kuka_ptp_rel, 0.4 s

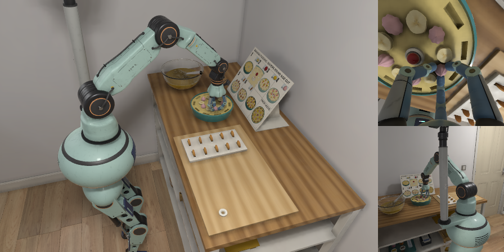R joints -14 45 85 -1 46 106, 563 141 60, 1 0 -100, -2 -100 0, 22, tips 0 -19 146, 17 9 146, -17 9 146. Torso joints 320. Base. Camera 104 -980 921, 21 74 -63, 96 -27 0

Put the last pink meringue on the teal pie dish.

GRIP(29.5)
SET_thumb({thumb_x 0.0, thumb_y -6.4, thumb_z 0.2})
SET_index({index_x 9.4, index_y 4.5, index_z 3.0})
SET_middle({middle_x -8.8, middle_y 3.8, middle_z 1.9})
